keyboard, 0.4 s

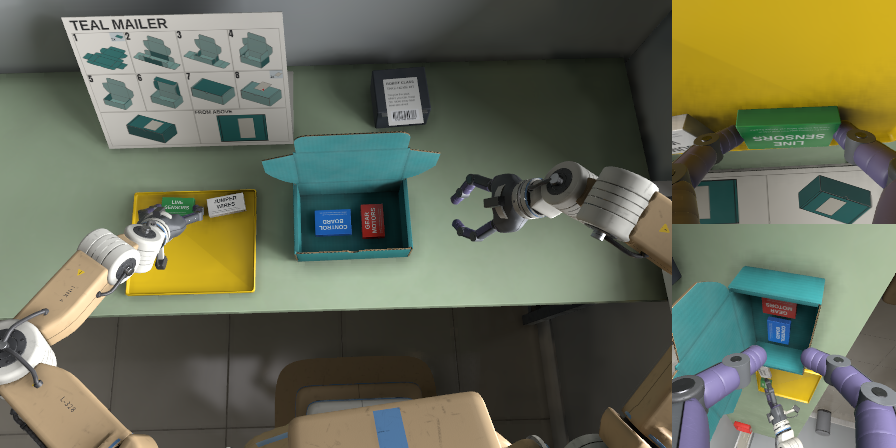R 213 886 298, -48 86 17, 4 21 -98, 25, tips 0 -21 146, 0 21 147. L -347 1090 373, 1 81 59, -100 0 2, 65, tips 0 45 146, 0 -37 146. Base. Camera 1930, 0 96 30, 100 0 0

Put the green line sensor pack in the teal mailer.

L> r11 s1 x16 thumb 0 -6 -1 index 0 6 -1
